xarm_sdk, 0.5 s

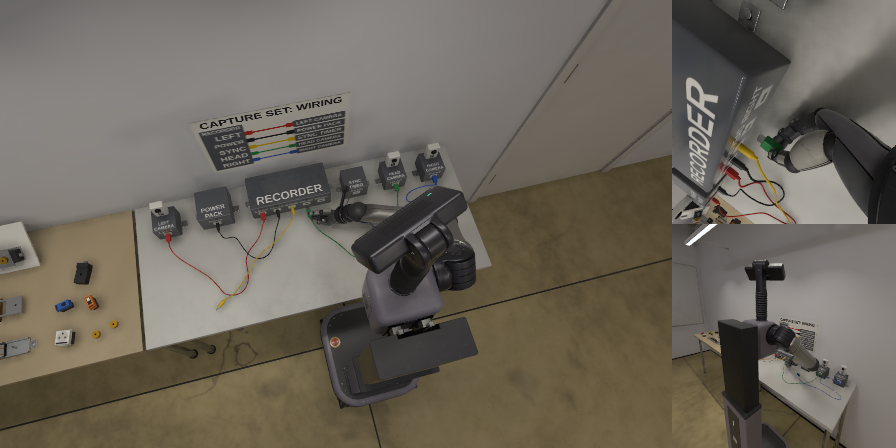R 475 144 43, 33 94 -6, 4 -8 -100, 6, tips 13 30 104, 18 49 105, 6 48 105, -8 36 47. Base. Camera -156 229 1514, 36 -10 -93, -24 -97 1
arm.set_servo_cartesian([475.4, 143.6, 42.8, -93.3, -3.8, -19.3])
arm.set_gripper_position(62)
arm.move_thumb(12.6, 30.0, 104.0)
arm.move_index(18.0, 48.8, 105.1)
arm.move_middle(6.3, 48.2, 105.0)
arm.move_ring(-8.3, 36.0, 47.2)
base.move(0.0, 0.0, 0.0)

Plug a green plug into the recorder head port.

arm.set_servo_cartesian([490.2, 143.9, 40.3, -93.4, -4.6, -19.3])
arm.set_gripper_position(0)
arm.move_thumb(16.5, 60.2, 88.2)
arm.move_index(17.1, 34.3, 99.0)
arm.move_middle(4.1, 31.2, 95.2)
arm.move_ring(-8.3, 35.8, 47.4)
base.move(-0.1, -0.2, 0.0)
